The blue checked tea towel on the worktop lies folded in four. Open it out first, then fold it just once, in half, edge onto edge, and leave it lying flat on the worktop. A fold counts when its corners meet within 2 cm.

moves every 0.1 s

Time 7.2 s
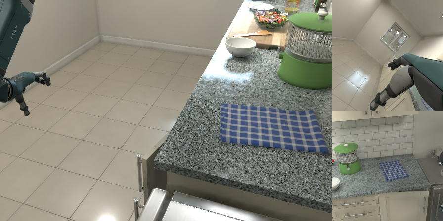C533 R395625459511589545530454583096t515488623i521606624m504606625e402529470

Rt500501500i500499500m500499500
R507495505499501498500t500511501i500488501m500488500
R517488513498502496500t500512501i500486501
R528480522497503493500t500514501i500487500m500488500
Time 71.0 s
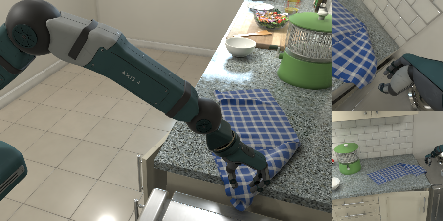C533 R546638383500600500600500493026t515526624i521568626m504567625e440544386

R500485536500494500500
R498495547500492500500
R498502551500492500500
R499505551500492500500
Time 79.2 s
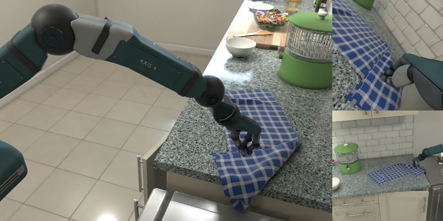C533 R551642416501600500599499513000t513550621i521548624m504552625e444550398

R483518509500498499500t502472504i501520502m500517501
R488513507t503475504i500519501m500514500
hold
hold
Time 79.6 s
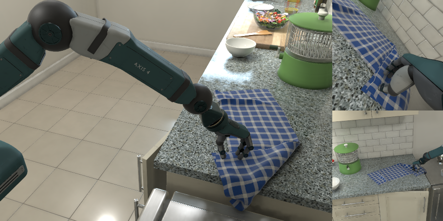C533 R546647418502600500599498514032t515523625i522570625m504571625e443549400

hold
R500503500
R500505500
R501507499
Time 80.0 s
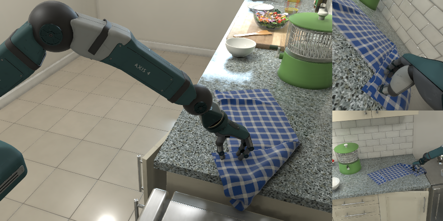C533 R546648418502600500599498514034t515522625i522571625m504572625e443549400

R501506499
R500504499
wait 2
Rt499500500i499501501
Rt499506500i499496500m500495500
hold
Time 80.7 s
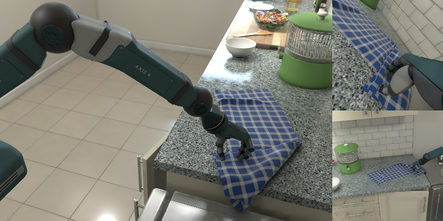C533 R546649418502600500599498514033t515523625i521571626m504571625e444550400

Rt500506500i500494500m500495500
Rt500506500i500495500m500495500
Rt500505500i500495500m500495500
Rt500505500i500494500m500495500
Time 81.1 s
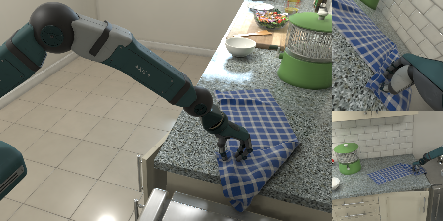C533 R546649418502600500599498514021t515529625i521565626m504564625e444550400

Rt500506500i500494500m500495500
Rt500506500i500494500m500495500
Rt500506500i500493500m500495500
Rt500506500i500493500m500495500
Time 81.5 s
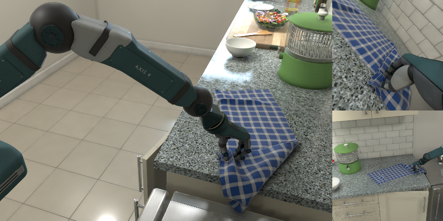C533 R546649418502600500599498514011t515534625i521560626m504559626e444550400

Rt500507499i500491499m500494500
Rt500504499i500497499m500494500
Rm500493499
Rm500493499
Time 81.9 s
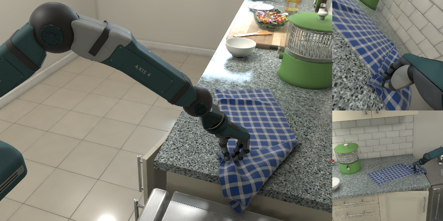C533 R546649418502600500599498514005t514534625i521556626m504554626e444550400

Rt501507498i500495498m500497498
Rt501511497i500493498m500498498
Rt502517494i499490496m501496497
Rt503528488i498483493m501492496
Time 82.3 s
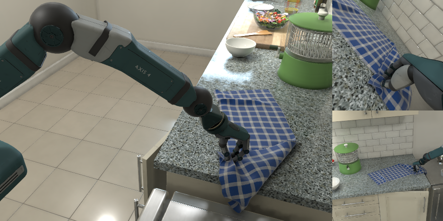C533 R546649418502600500599498514001t515537625i521553625m504552625e444550400

Rt506540479i498475487m501487493
R500504500t507541477i500474486m501486492
hold
Ri499474485
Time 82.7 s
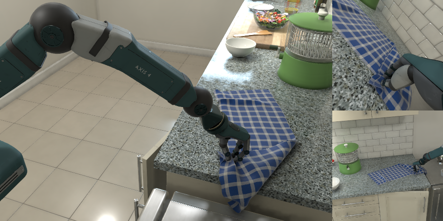C533 R546649418502600500599498514000t515538624i520552625m502552625e444550399

Rt506541477
hold
hold
hold
